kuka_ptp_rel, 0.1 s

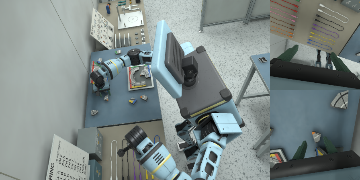R joints 99 39 -70 70 76 -96 -59, 607 -320 923, -1 0 -100, 100 -4 -1, 56. L joints 143 54 -88 109 115 -108 59, 419 271 1172, -1 0 -100, 0 -100 0, 110. Torso joints 433. Base. Camera 372 616 2158, 1 -59 -80, -97 19 -15

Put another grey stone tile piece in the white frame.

R: PTP_REL {A1 0.04, A2 -0.12, A3 0.09, A4 -0.27, A5 0.11, A6 0.08, A7 -0.53}
R: GRIP(56.8)
